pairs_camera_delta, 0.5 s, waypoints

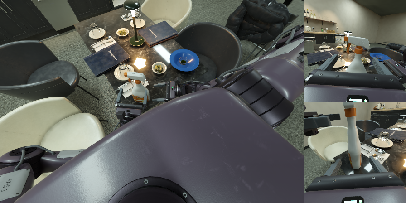R 17 -52 629, -94 6 34, 9 -91 41, 88. L -91 -46 513, 10 -91 41, 100 9 -4, 110. Camera 655, 0 -41 -91

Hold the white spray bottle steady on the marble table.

R: position x=-16 y=+1 z=+7 rotation rx=-0.1 ry=+0.1 rz=+0.0 grip=-3
